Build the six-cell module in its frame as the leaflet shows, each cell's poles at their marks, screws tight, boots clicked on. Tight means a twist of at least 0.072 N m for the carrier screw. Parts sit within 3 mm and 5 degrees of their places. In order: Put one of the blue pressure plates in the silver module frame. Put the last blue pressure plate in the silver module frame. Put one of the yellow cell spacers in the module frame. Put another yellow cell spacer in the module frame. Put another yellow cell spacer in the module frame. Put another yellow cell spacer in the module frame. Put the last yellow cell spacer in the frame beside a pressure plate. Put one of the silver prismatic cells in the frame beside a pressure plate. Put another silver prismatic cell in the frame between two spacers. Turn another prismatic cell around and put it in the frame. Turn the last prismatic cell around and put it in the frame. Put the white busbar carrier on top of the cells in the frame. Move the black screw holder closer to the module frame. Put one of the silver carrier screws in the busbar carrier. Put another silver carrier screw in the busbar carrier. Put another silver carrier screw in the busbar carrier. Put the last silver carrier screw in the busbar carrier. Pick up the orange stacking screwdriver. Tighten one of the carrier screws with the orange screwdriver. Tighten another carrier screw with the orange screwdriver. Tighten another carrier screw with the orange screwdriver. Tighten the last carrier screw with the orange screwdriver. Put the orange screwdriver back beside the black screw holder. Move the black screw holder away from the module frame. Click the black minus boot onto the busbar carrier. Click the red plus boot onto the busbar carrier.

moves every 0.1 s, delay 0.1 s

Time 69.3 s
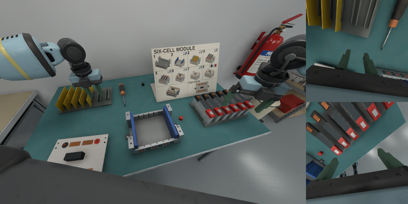C547 R591581317500600500596500474110e634536254 L429589345501600499597500526036e380531286 E509548

L457500537e508502508
L466502529e509502509
L477504521
L488507512
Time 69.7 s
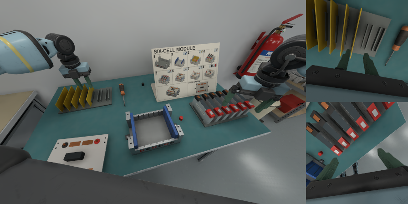C547 R591581317500600500596500474110e634536254 L410589360501600499597499526036e382532288 E509548

L496511505501500501500
L499508501
hold
L500500500
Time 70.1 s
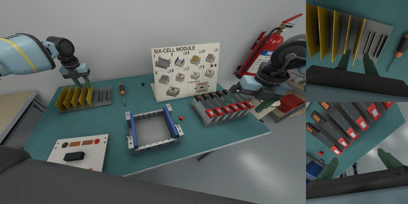C547 R591581317500600500596500474110e634536254 L407593363500600500597500526036e384534290 E509548

hold
L500501500
L500507500
L500513499
L500520499
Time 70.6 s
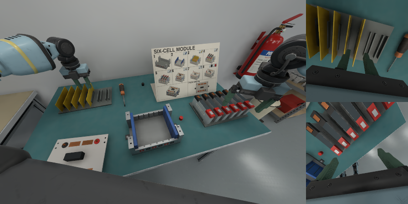C547 R591581317500600500596500474110e634536254 L407594364500600500597500526036e383535290 E509548

L500524499
L500522499
L500515499500500500464
L500508499
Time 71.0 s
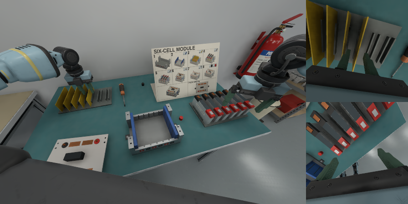C547 R591581317500600500596500474110e634536254 L407603363500600500596500526036e383538290 E509548

hold
hold
hold
hold
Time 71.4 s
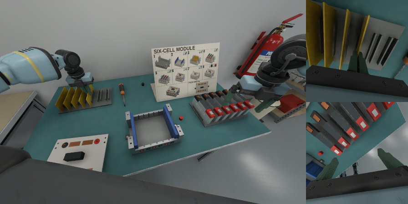C547 R591581317500600500596500474110e634536254 L407605363500600500596500526002e383539290 E509548

hold
L500496500
L500491500
L500486501e500490498
L500483501e500490498
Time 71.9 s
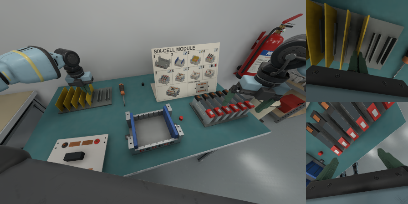C547 R591581317500600500596500474110e634536254 L406603363500600500596500526002e383539290 E509548

L501478500
L500472500
L501463500
L503459499
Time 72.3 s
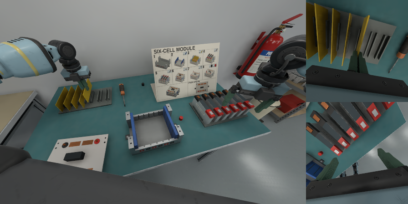C547 R591582317500600500596500474110e634536254 L407594363500600500596500526002e383535289 E509548

L511466495
L520477490e500488498
L533488484e500491499
L545496478e501495500
